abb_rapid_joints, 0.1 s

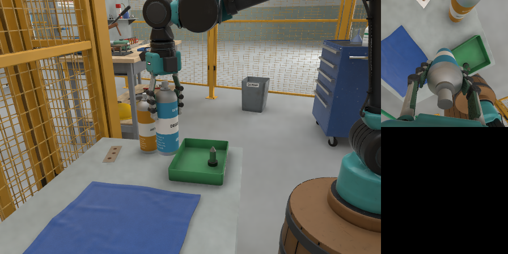R joints -46 12 107 0 90 46, 607 368 1002, 0 0 -100, 0 -100 0, 63. Camera -43 709 1252, 78 -50 -38, -55 -83 -2
MoveAbsJ [-45.8,11.8,107.3,0.0,90.0,45.9], vmax, fine, tool0;
g_MoveTo 63.3;

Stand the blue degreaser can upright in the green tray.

MoveAbsJ [-45.6,8.0,108.0,0.0,90.2,45.7], vmax, fine, tool0;
g_MoveTo 53.7;
